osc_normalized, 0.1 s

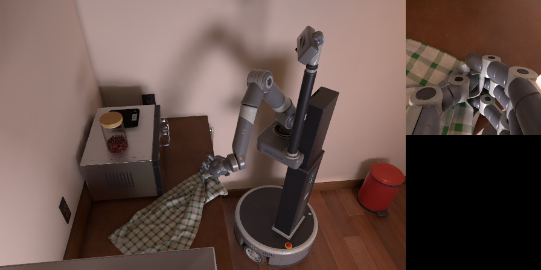R 265 484 955, 71 -4 -71, 11 -98 16, 0, tips 0 -6 176, 30 -2 175, 0 15 181, -30 0 175. Camera -479 1373 2166, 50 -58 -64, -77 -64 -1

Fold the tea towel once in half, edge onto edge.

[0.018, -0.008, 0.000, -0.002, 0.002, 0.015, 1.00, 0.000, 0.000, 0.000, 0.000, 0.000, 0.000, 0.000, 0.000, 0.000, 0.000, 0.000, 0.000]
